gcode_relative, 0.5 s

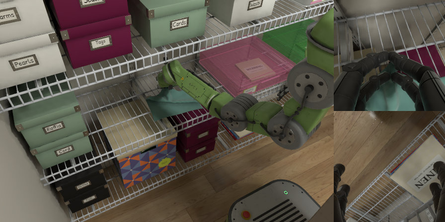R 399 -284 623, 0 0 -100, 72 69 0, 126, tips 18 -74 147, 18 74 147, -18 74 147, -18 -74 147. L 703 274 720, 65 -17 -74, -26 -97 0, 0, tips 18 4 148, 18 -7 149, -18 -5 148, -18 11 147. Camera -180 716 1532, 63 -32 -71, -46 -89 0

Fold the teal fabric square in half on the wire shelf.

T1 G91 G1 X0.0 Y0.1 Z0.0
T2 G91 G1 X-56.4 Y38.8 Z31.1 A-4.4 B-15.2 C-4.0 S0.4
